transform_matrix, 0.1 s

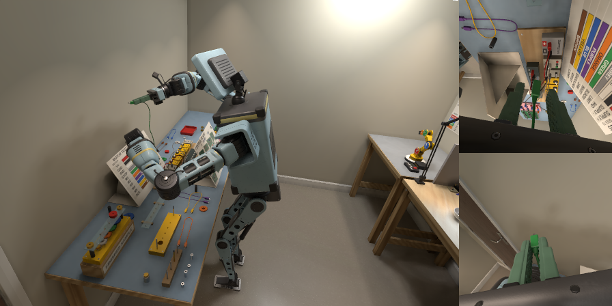R 510 214 591, 70 67 -24, 63 -74 -21, 11. L 462 176 277, -14 -56 -81, 96 -27 2, 32. Base. Camera -75 1257 995, 11 -86 -49, -98 -17 8
right matrix: 0.316 0.635 0.705 0.510 0.008 -0.745 0.667 0.214 0.949 -0.205 -0.241 0.591; gripper: 0.011
left matrix: 0.234 0.962 -0.141 0.462 0.779 -0.272 -0.564 0.176 -0.581 0.022 -0.814 0.277; gripper: 0.032
base: 0.000 0.000 0.000

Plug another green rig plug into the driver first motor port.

right matrix: 0.316 0.635 0.705 0.510 0.007 -0.744 0.668 0.214 0.949 -0.206 -0.240 0.591; gripper: 0.000
left matrix: 0.237 0.962 -0.133 0.461 0.778 -0.270 -0.568 0.169 -0.582 0.031 -0.812 0.270
